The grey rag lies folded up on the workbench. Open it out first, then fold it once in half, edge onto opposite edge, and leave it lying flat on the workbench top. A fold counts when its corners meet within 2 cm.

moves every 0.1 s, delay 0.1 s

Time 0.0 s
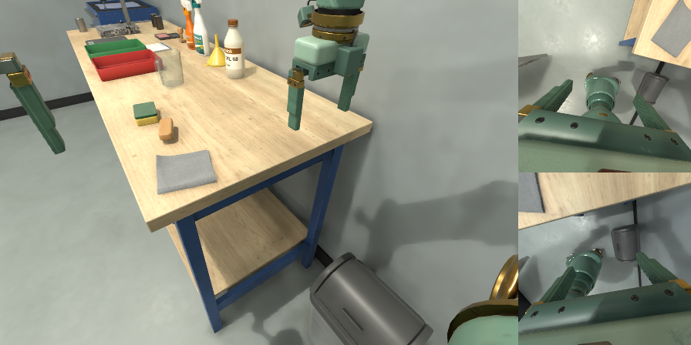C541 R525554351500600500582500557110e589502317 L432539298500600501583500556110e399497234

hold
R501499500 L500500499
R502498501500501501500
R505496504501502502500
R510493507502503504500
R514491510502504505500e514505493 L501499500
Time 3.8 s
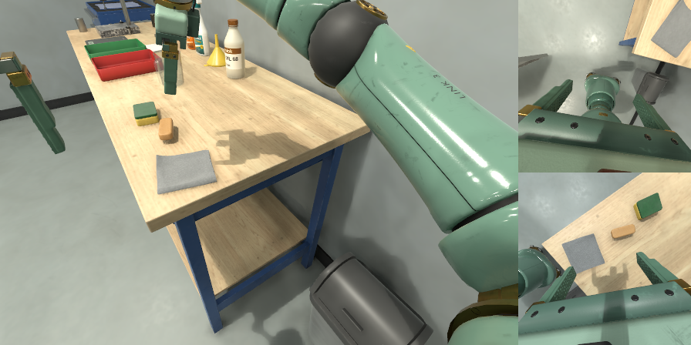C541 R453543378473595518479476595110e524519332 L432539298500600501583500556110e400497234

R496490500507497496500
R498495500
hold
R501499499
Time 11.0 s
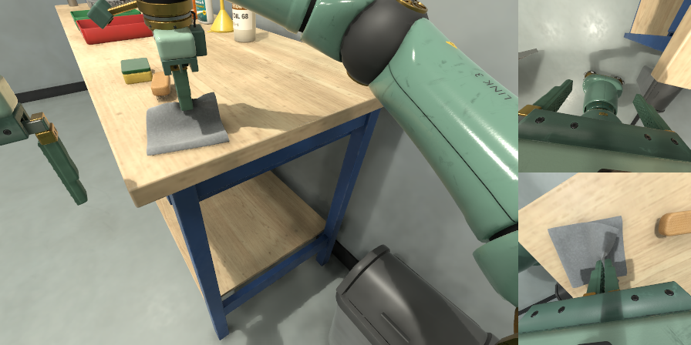C541 R466549353496599510465489593003e534519330 L438550290507599490583500556110e397506233

R501496498
hold
hold
R502490502501499501500
R503480505502498501500
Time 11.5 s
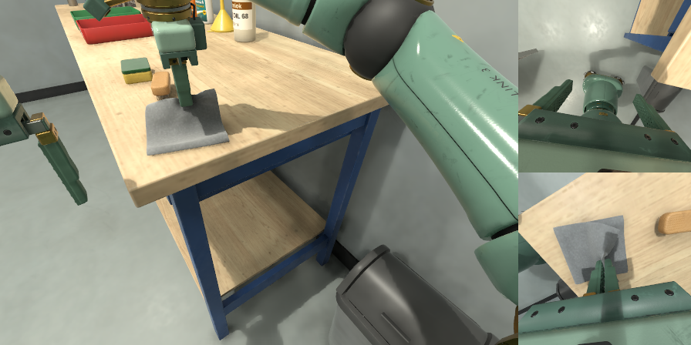C541 R467547352496599509465490593003e535517330 L438550289507599490583500556110e397506233

R504469508504497502500
R504461510505497502500
R506455512505496502500
R507454514506495502500
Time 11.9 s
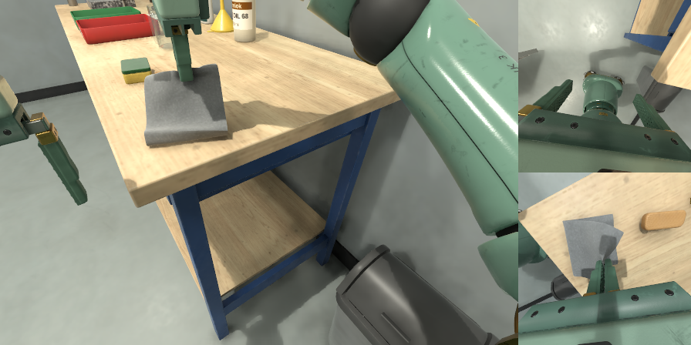C541 R468535356493599514461485591003e534511327 L438550289507599490583500556110e397506233

R510458522510495504500
R513462531514495506500
R516466538516495507500
R518467542517494507500
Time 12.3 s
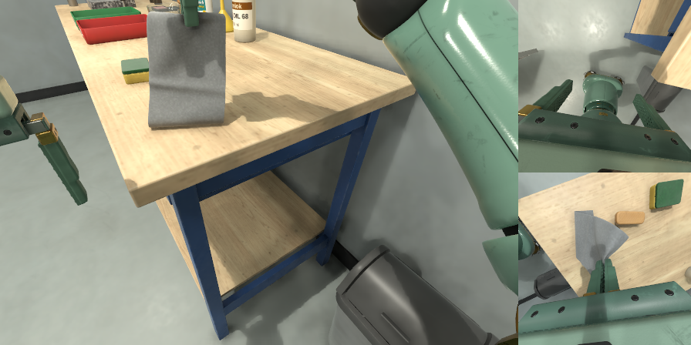C541 R472517365486596526456471585003e534504324 L438550290507599490583500556110e398506233

R518468543518494508500
R519468543519495508500
R519470543519495508500
R518473542518495508500
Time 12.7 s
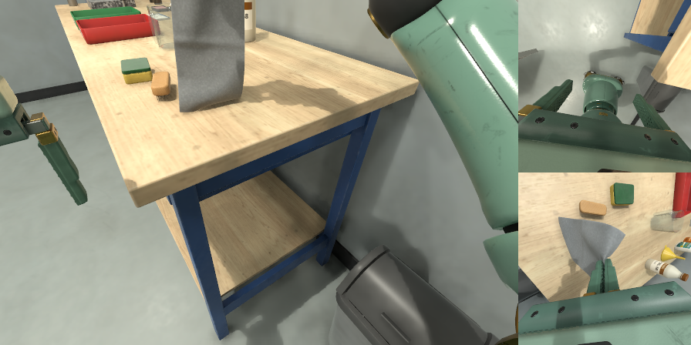C541 R480503383473585546454447571003e538505326 L438550289507599490583500556110e397506233

R517483542518497506500
R518492543519498504500
R518498543519498504500
R518499542518498504500
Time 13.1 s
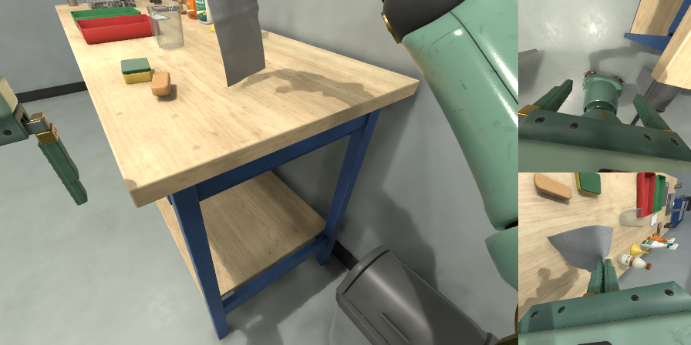C541 R487496401464568564455427552003e544508328 L438550290507599490583500556110e397506233

R518499542518499504500
R517500541518499503500
R516504535514499503500
R515508525509499501500
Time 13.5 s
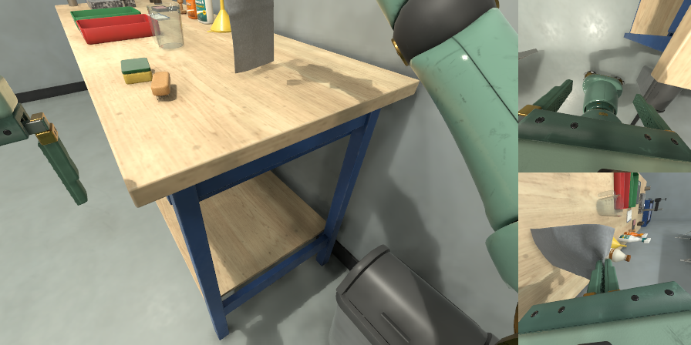C541 R495496419460549577458415532003e550515331 L438550290507599490583500556110e397506233

R513517509499500499500
R512524494490500496500
R514528484485500495500
R517529479483500494500
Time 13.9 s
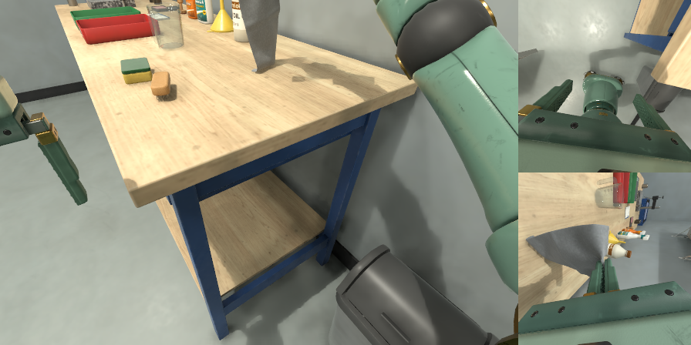C541 R501503424460549577457416532003e553519332 L438550289507599490583500556110e397506233

R520531474480500494500
R522533471478500494500
R523533470478499493500e513503499
R523533470478499493500e513501499
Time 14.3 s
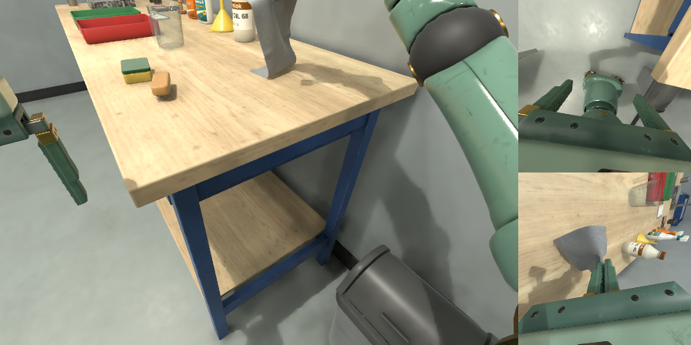C541 R509516414465571561451431553003e559522333 L438550290507599490583500556110e397506233

R523533469479500493500
R523532470481500494500
R521532471488500497500
R519531470496500500500
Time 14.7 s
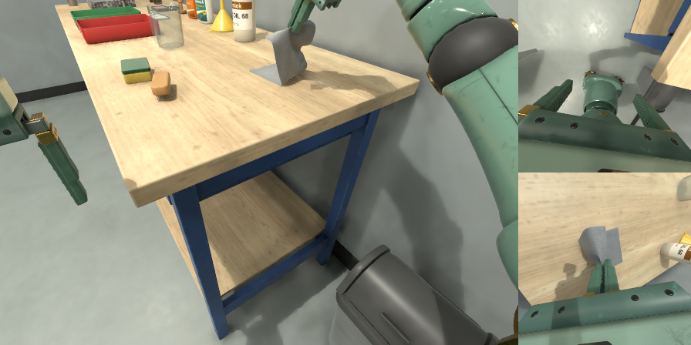C541 R518531402472588538445453569003e566524333 L438550289507599490583500556110e398506233

R518531470500499501500
R517530470500499502500
R515526474500500502500
R513522478500500502500
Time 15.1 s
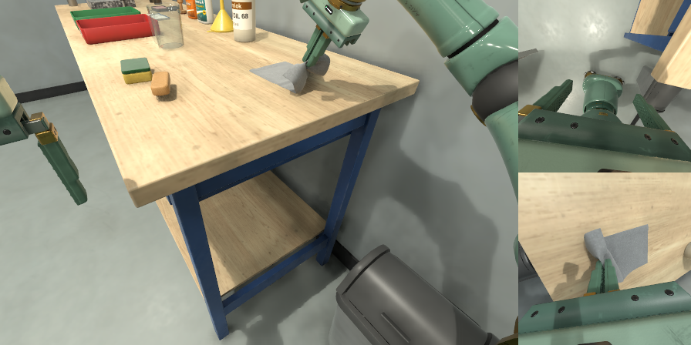C541 R526544390472589537445454569003e585535328 L438550289507599490583500556110e397506233

R510517480500499502500
R509514482501499501500
R508512485501500501500
R506510487501500501500
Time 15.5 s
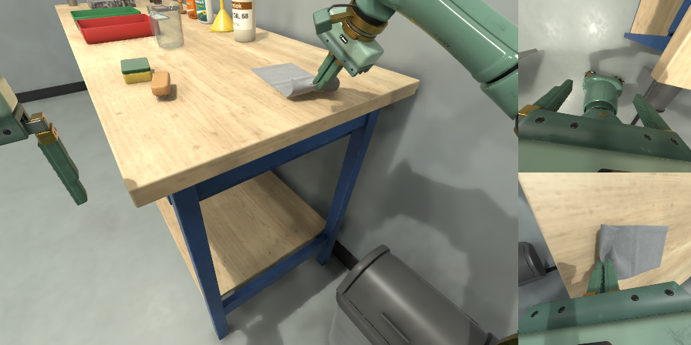C541 R531552382470587538446451568003e597538321 L438550289507599490583500556110e397506233

R504505492
hold
hold
hold
